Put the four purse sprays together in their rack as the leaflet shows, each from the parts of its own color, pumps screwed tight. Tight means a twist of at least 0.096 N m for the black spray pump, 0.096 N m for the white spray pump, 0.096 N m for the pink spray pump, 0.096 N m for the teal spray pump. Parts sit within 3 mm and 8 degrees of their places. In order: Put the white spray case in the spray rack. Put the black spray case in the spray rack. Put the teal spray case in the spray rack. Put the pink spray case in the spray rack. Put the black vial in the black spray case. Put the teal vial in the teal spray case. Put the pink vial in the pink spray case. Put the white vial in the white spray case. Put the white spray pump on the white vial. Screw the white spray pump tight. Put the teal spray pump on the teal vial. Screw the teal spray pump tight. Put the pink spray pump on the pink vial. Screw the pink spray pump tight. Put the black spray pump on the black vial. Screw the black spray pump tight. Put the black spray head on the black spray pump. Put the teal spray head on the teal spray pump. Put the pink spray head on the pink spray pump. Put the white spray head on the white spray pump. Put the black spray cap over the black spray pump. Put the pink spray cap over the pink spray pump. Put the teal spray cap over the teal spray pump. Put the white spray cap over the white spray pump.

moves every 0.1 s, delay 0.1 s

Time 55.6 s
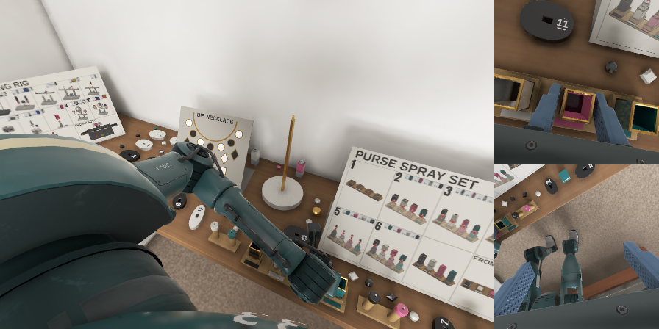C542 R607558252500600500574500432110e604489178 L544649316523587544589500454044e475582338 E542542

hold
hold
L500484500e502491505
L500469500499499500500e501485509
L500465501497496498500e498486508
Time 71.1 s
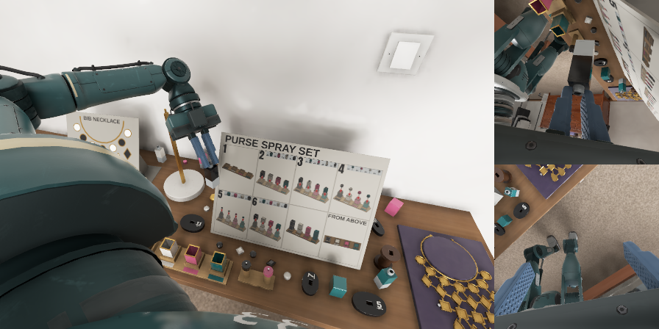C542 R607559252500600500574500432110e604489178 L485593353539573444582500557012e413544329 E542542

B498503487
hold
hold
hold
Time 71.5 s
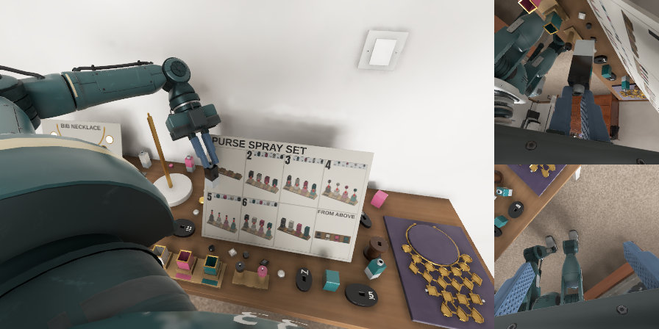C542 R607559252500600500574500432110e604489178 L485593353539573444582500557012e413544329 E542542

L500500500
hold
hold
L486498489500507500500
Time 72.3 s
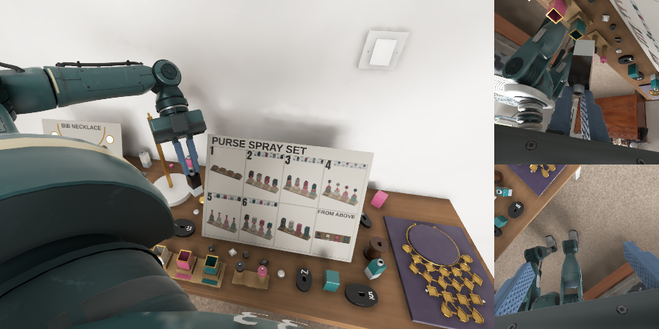C542 R607559252500600500574500432110e604489178 L473593345527573437592499538012e409539326 E542542

L464510482499519500500
L465513484499519500500
L467514485499519500500
L469515487500519500500
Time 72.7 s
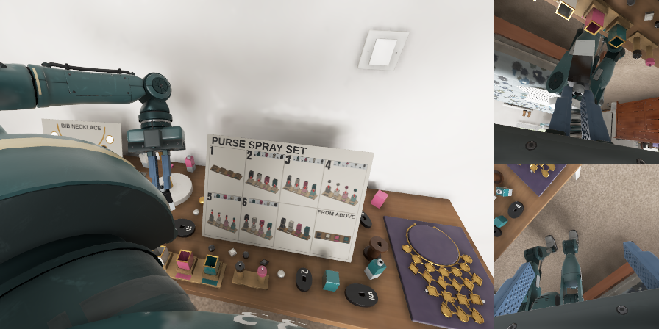C542 R607559252500600500574500432110e604489178 L458598337508572431599499511012e407534322 E542542

L469517489500519500500
L471518491500518500500
L473518491501519500500
L474519492501519500500
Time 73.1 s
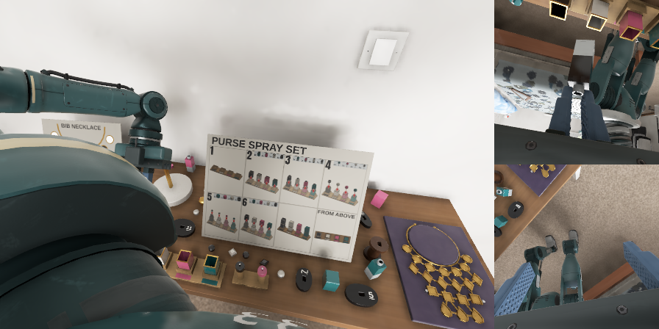C542 R607559252500600500574500432110e604489178 L444606332488572432598499482012e406531321 E542542

L475519494501518500500
L475520495501518500500
L477519495500517500500
L486512497500511500500
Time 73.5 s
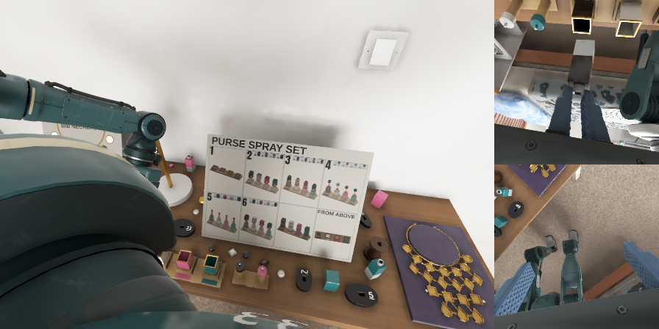C542 R607559252500600500574500432110e604489178 L433615330470573439590499455012e406531321 E542542

hold
hold
hold
L500508498500499500500
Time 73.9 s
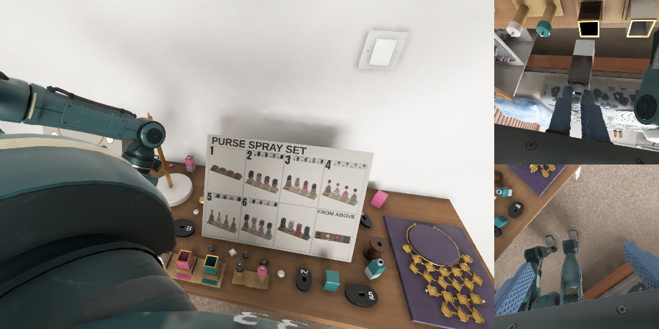C542 R607559252500600500574500432110e604489178 L431617329466573441586500450012e406531321 E542542

L500515497500497500500
L500515498
L500511499
L500508500
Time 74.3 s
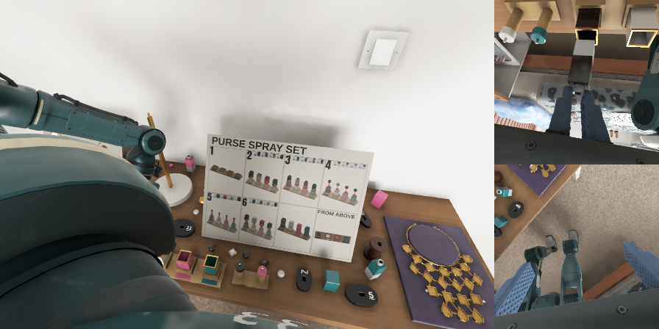C542 R607559252500600500574500432110e604489178 L431622328468573440588500452012e407533322 E542542

L500507500
L500507500
L500507500
L500505500
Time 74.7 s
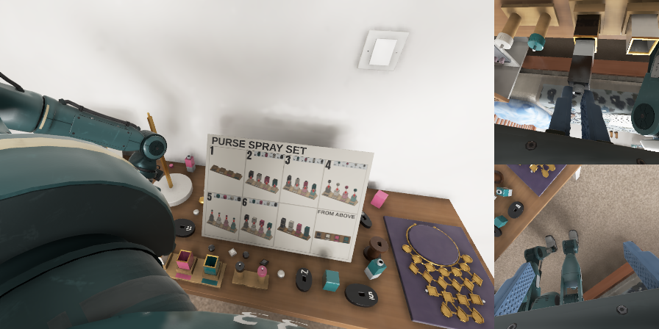C542 R607559252500600500574500432110e604489178 L431625328468573440588499452012e407535323 E542542

hold
hold
hold
L500509500
L500519500
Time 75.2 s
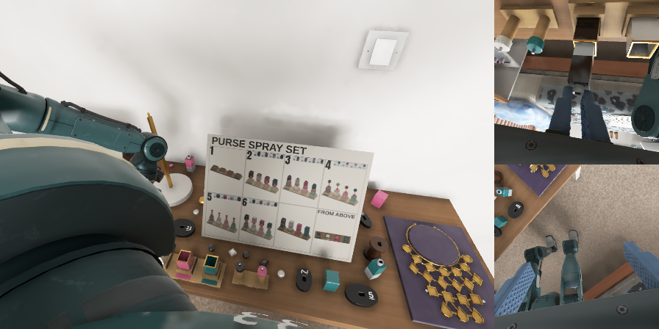C542 R607559252500600500574500432110e604489178 L431626328468573440588500452012e408537324 E542542

L500523500
L500521500
L500515500
L500508500
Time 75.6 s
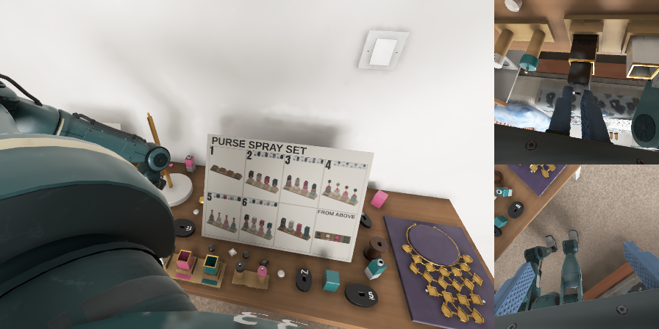C542 R607559252500600500574500432110e604489178 L431635328468573440588499452012e409542326 E542542

L500504500
L500501500
hold
hold
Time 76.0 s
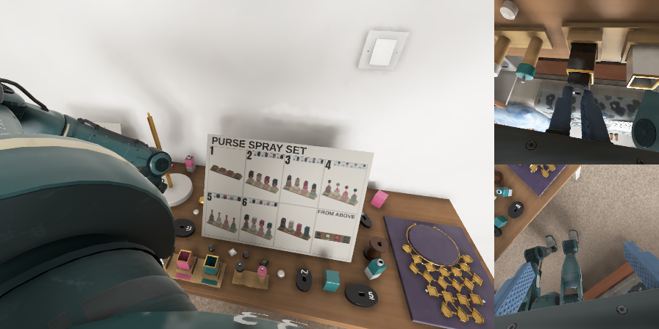C542 R607559252500600500574500432110e604489178 L431637328468573440588500452012e410543326 E542542

L500501500
L500502500
hold
hold
L500500500500500500516
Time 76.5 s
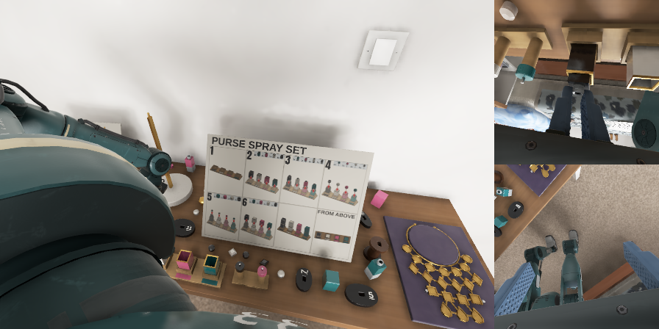C542 R607559252500600500574500432110e604489178 L431638328468573440588500452012e410544326 E542542

hold
hold
hold
hold
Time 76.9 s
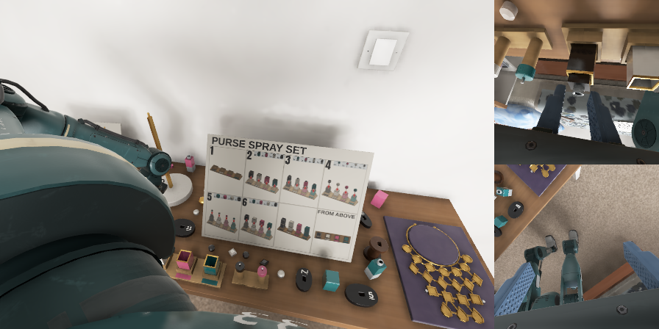C542 R607559252500600500574500432110e604489178 L431638328468573440588500452028e410544326 E542542

hold
L500487500
L504475500501499500511
L521475500504497499500
L540481499506496499500
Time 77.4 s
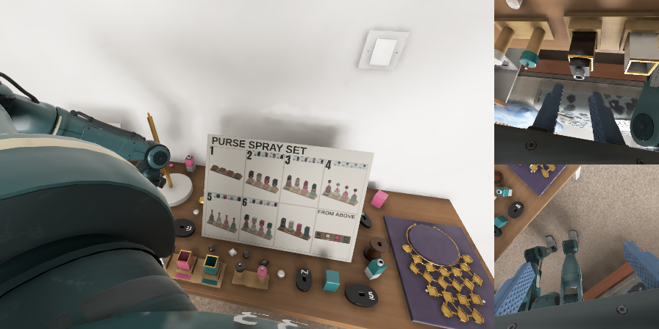C542 R607559252500600500574500432110e604489178 L433631328468574441588500453038e409540325 E542542

L551489498506495499500
L555496496506494499500
L555500495507494499500
L555502494507494499500
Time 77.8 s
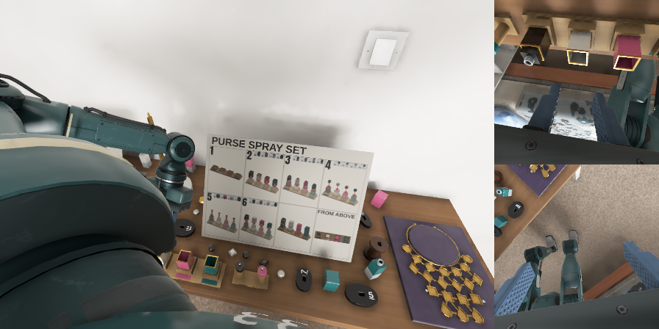C542 R607559252500600500574500432110e604489178 L455627327474580446592503460039e410543327 E542542

L555502494507494498500
L556502494507494498500e523528514
L555501494507493499500e527526515
L555501493508493499500
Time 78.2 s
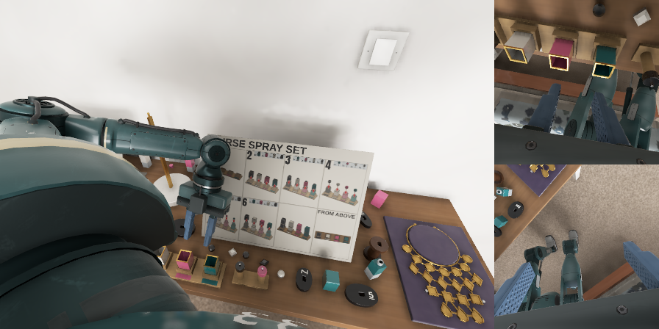C542 R607559252500600500574500432110e604489178 L479627324480586453595505469039e419556332 E542542

L555501492508494498500
L555500493508494498500
L555500493508493498500
L555500493508493499500
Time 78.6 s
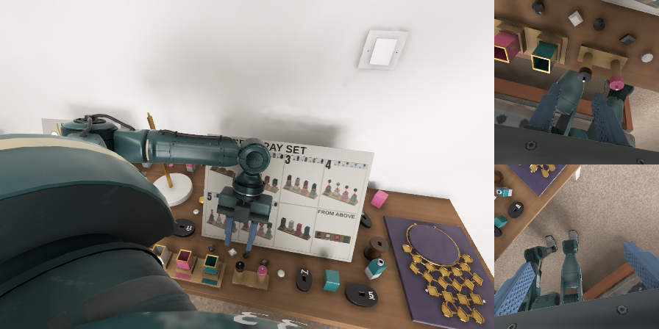C542 R607558252500600500574500432110e604489178 L503627321486591462598506479039e434567338 E542542

L555501493508494499500
L555501493508494498500
L555501494508493498500
L555502495508493498500
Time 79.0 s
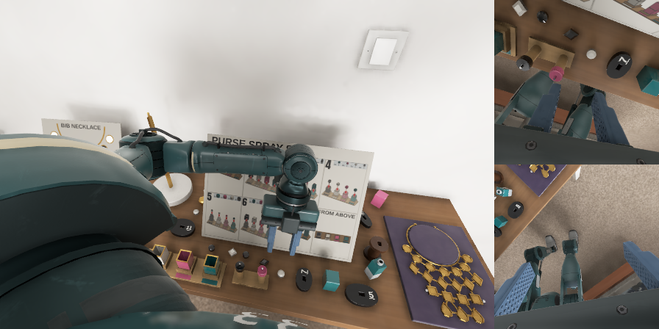C542 R607558252500600500574500432110e604489178 L527627317491595472599506490039e455577340 E542542

L554503496509493498500
L555504496509493498500
L555505497509493498500
L555506499509493498500e550497488
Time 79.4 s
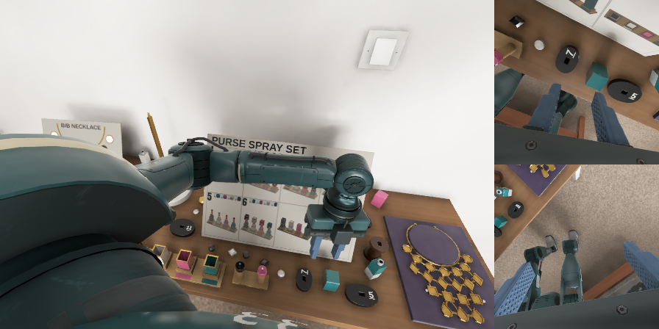C542 R607558252500600500574500432110e604489178 L554629315496599485600505503039e483581337 E542542

L555508501509493498500
L554508502509493498500
L550509502508494498500
L542508503507495498500
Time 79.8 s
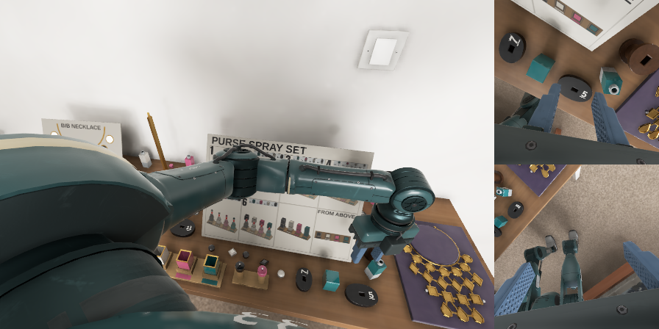C542 R607558252500600500574500432110e604489178 L575632315498600495599502513039e499579331 E542542

L524505502504497498500
L508502501502499499500
hold
hold
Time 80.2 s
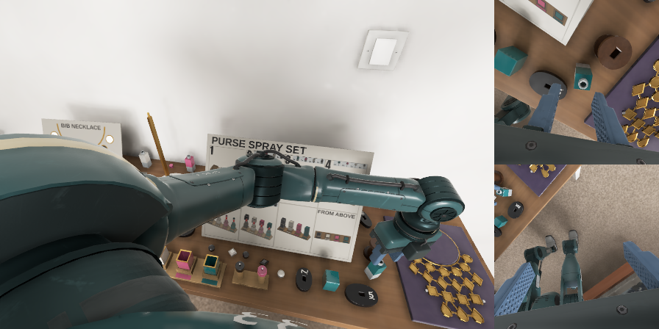C542 R607558252500600500574500432110e604489178 L584634315499600501599500517039e510578325 E542542

hold
hold
L500502501500507500489
L501504502499514500500
L502505502499517500500
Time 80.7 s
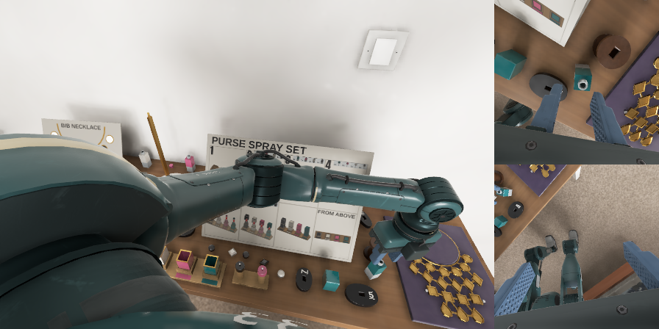C542 R607558252500600500574500432110e604489178 L584634316500600501600500509032e510578325 E542542

L503506502500517500500
L503505501500517500500
L502505502500517500500
L501505502500517500500
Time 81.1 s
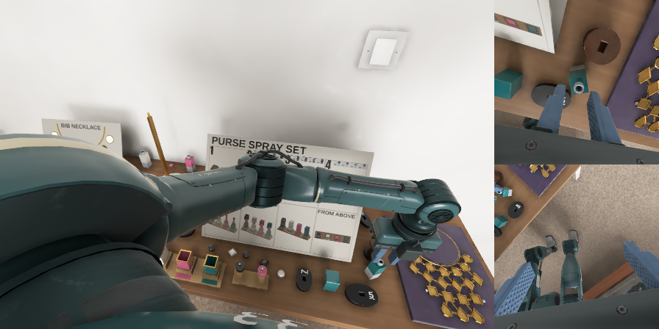C542 R607558252500600500574500432110e604489178 L585637317500600500598500480028e511577324 E542542

L501506502500516500500e502496501
L501507501500510500500
L501507500
L500507499
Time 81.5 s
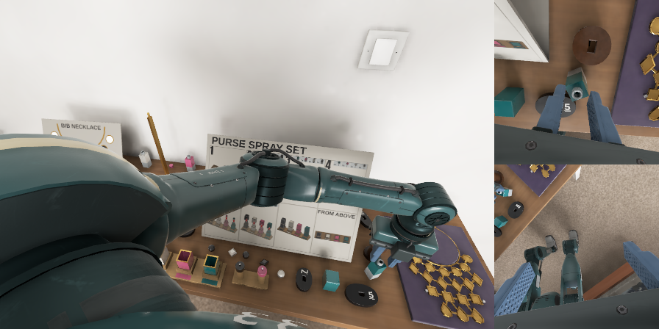C542 R607558252500600500574500432110e604489178 L586640317500600500594500465028e511576324 E542542

L500506500
hold
L500501500
L500500500500500500472
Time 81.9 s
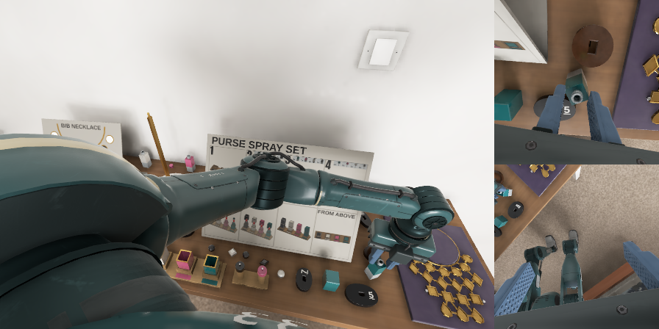C542 R607559252500600500574500432110e604489178 L586642317500600500594500465028e511577323 E542542

hold
hold
hold
hold
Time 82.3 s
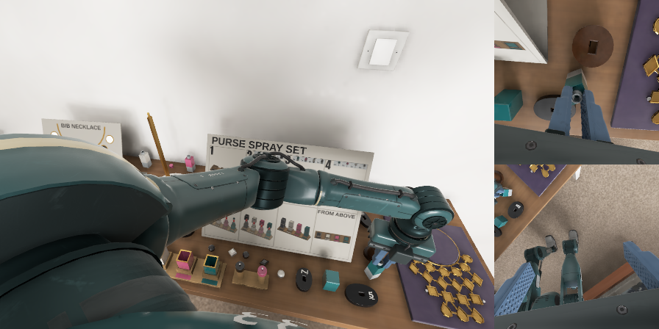C542 R607559252500600500574500432110e604489178 L586642317500600500594500465012e511577323 E542542

hold
L500486500
L500470500
L500460501500501500500
L498458500499503500500
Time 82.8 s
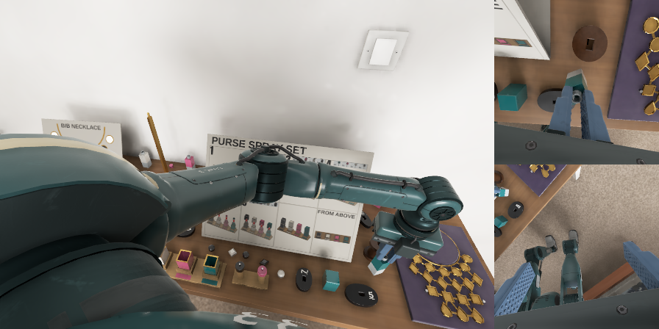C542 R607559252500600500574500432110e604489178 L586633317500600500594500465012e511575325 E542542

L488458499500508500500
L477463497500513501500e483486519
L469468496500516501500e478487521
L465471495500516501500
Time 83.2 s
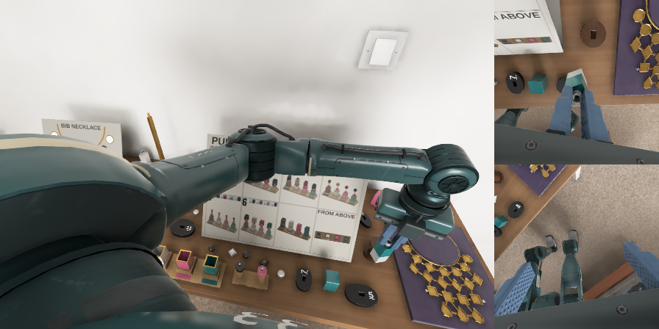C542 R607559252500600500574500432110e604489178 L577614316501600501586500449012e504567334 E542542

L468474496499515501500
L474476497499513501500e482485514
L485486498500508501500
L494495499
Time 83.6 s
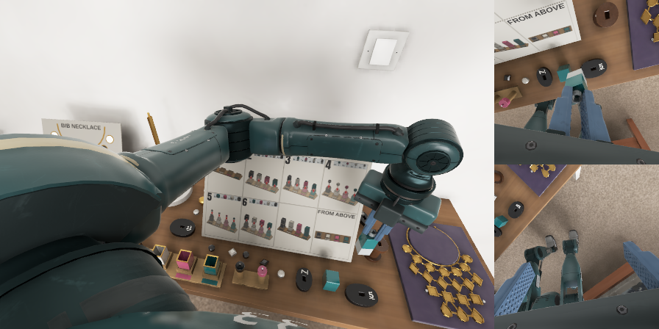C542 R607559252500600500574500432110e604489178 L566604315501600501575500434012e497563340 E542542

hold
hold
B500500501
B497504505
B492510513
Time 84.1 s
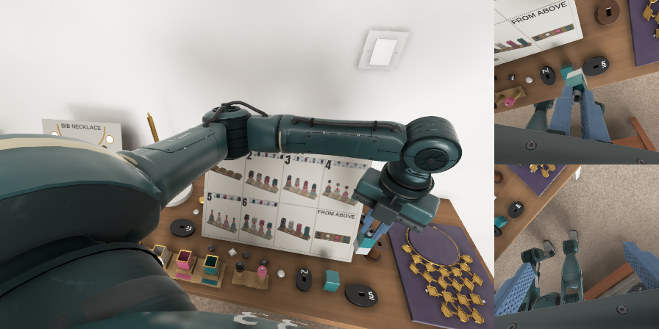C542 R607559252500600500574500432110e604489178 L566604315500600501575501434012e496563340 E542542

B485518523
B480524532
B476528537
L500500500 B474531541
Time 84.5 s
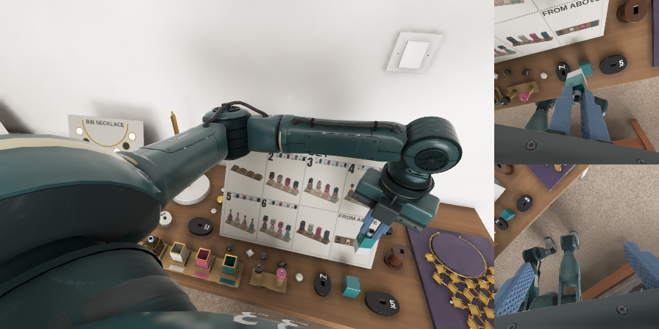C542 R607559252500600500574500432110e604489178 L566604315500600501575501434012e496563340 E542542

B473531542
B474531541
B476528537
B481523531
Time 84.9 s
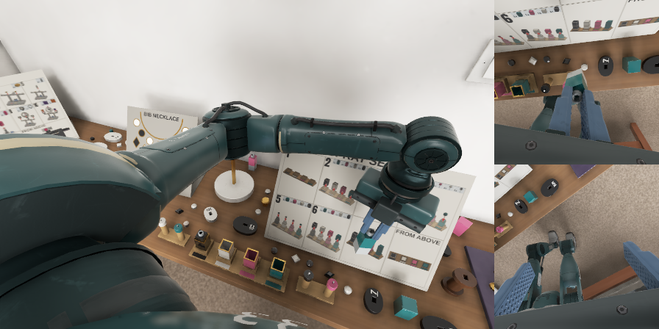C542 R607559252500600500574500432110e604489178 L566604315500600501575500434012e496563340 E542542

B485518524
B491511515
hold
hold
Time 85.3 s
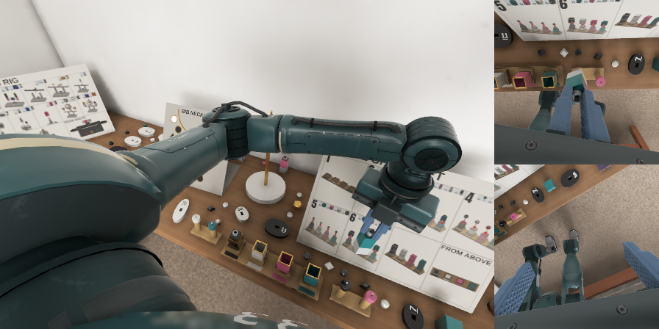C542 R607558252500600500574500432110e605489178 L566604314500600501575500434012e497563340 E542542

hold
hold
hold
hold
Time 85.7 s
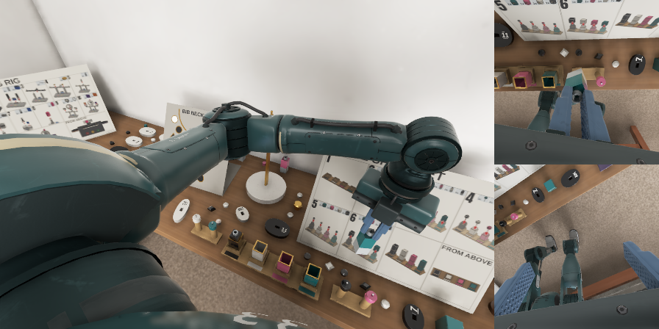C542 R607559252500600500574500432110e604489178 L566604314500600501575500434012e497563340 E542542

hold
L487509498500507500500
L474518496500513500500
L469522496500516500500
